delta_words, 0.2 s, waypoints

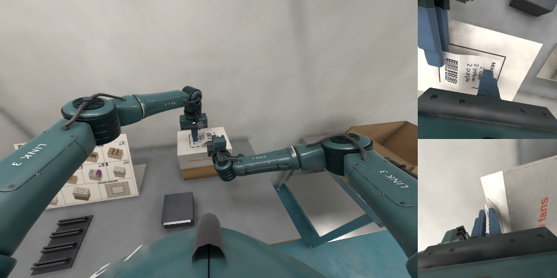R 25 423 473, -15 23 96, 2 97 -23, 8. L -64 430 483, 0 100 0, -99 0 -17, 0. Base. Head 0 42. Camera 648, 0 67 74, 100 0 0

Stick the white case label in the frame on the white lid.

R down 1 tipaway 0 open 1 L down 4 tipaway 0 open 1 B500500500 E501500
